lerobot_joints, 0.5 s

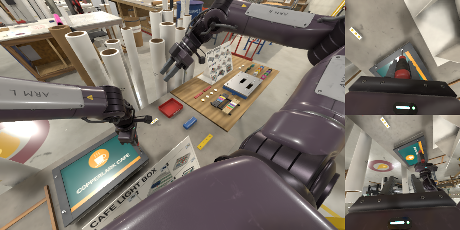R joints -26 116 35 101 -46 53 67, 511 -248 1310, 16 69 -71, -97 23 0, 47. L joints 129 -3 -132 103 -39 29 -104, 424 -26 1090, 0 0 -100, -88 48 0, 29. Torso joints 872. Base. Head -32 50. Camera 121 -43 1577, 54 -34 -77, -53 -85 0
{"right_j1.pos": -25.9, "right_j2.pos": 115.9, "right_j3.pos": 34.6, "right_j4.pos": 100.5, "right_j5.pos": -46.1, "right_j6.pos": 53.4, "right_j7.pos": 67.1, "right_grip.pos": 42, "left_j1.pos": 129.0, "left_j2.pos": -3.4, "left_j3.pos": -132.1, "left_j4.pos": 103.2, "left_j5.pos": -38.9, "left_j6.pos": 28.9, "left_j7.pos": -103.7, "left_grip.pos": 26, "t1.pos": 871.5, "forward.pos": 0.0, "left.pos": 0.0, "turn_left.pos": 0.0, "pan.pos": -31.9, "tilt.pos": 50.4}

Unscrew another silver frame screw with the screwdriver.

{"right_j1.pos": -26.0, "right_j2.pos": 116.0, "right_j3.pos": 34.6, "right_j4.pos": 100.4, "right_j5.pos": -46.0, "right_j6.pos": 53.5, "right_j7.pos": 67.1, "right_grip.pos": 42, "left_j1.pos": 127.9, "left_j2.pos": -3.3, "left_j3.pos": -131.9, "left_j4.pos": 103.1, "left_j5.pos": -39.5, "left_j6.pos": 27.5, "left_j7.pos": -100.8, "left_grip.pos": 0, "t1.pos": 871.5, "forward.pos": -0.2, "left.pos": 0.0, "turn_left.pos": 0.0, "pan.pos": -31.9, "tilt.pos": 50.4}
